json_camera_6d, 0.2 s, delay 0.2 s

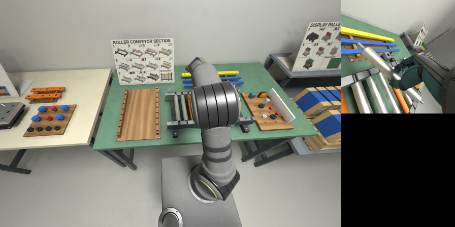R 210 -152 702, 8 52 85, 86 -46 20, 20, tips 13 23 104, 20 56 105, 5 56 105. Base. Camera 1466, 0 -57 -82
{"arm": {"position": [0.210, -0.152, 0.702], "rotation": [-0.496, -0.718, 0.488, 0.865, -0.459, 0.203], "gripper": 0.020, "thumb": [0.013, 0.023, 0.104], "index": [0.020, 0.056, 0.105], "middle": [0.005, 0.056, 0.105]}, "base": [0.000, 0.000, 0.000]}

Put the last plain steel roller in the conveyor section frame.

{"arm": {"position": [0.335, -0.103, 0.713], "rotation": [-0.173, -0.808, 0.563, 0.985, -0.153, 0.083], "gripper": 0.006, "thumb": [0.014, 0.035, 0.101], "index": [0.019, 0.050, 0.104], "middle": [0.005, 0.050, 0.103]}, "base": [0.000, 0.000, 0.000]}
